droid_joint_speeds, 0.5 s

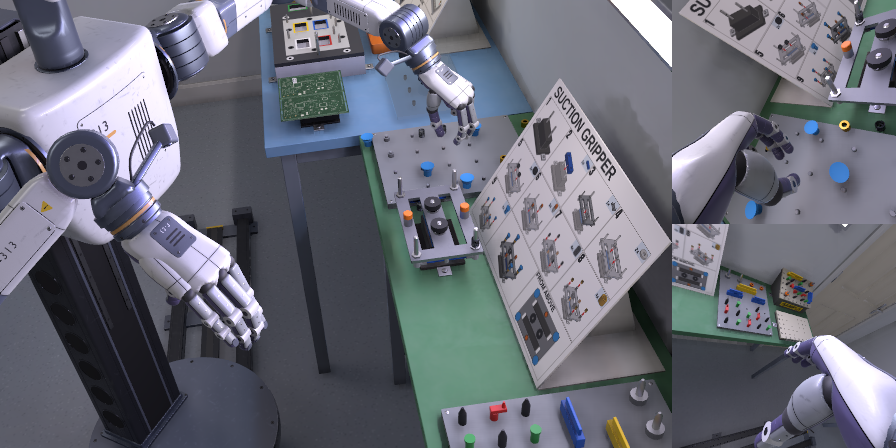R joints 89 63 -55 123 77 -99 54, 478 -262 1129, 0 0 -100, 100 0 0, 96, tips 15 -12 123, 21 106 124, 4 106 125, -13 107 122, -28 104 102. L joints 102 92 -111 108 80 -45 11, 492 466 912, 0 0 -100, -99 15 0, 25, tips 15 -27 124, 24 -67 125, 7 -67 125, -10 -40 66, -21 -39 60. Torso joints 656. Base. Camera 934 -709 1754, -40 65 -64, 89 45 -10

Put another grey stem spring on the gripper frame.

[0.00, 0.00, 0.00, 0.00, 0.00, 0.00, 0.00, 0.00, 0.000, 0.000, 0.000, 0.000, 0.000, 0.000, 0.000, 0.000, 0.000, 0.000, 0.000, 0.000, 0.000, 0.000, 0.000, 0.20, 0.25, -0.25, -0.44, 0.79, -0.07, -1.36, 0.74, 0.000, 0.000, 0.000, 0.000, 0.000, 0.000, 0.000, 0.000, 0.000, 0.000, 0.000, 0.000, 0.000, 0.000, 0.000, 0.001, 0.000, 0.000, 0.000]
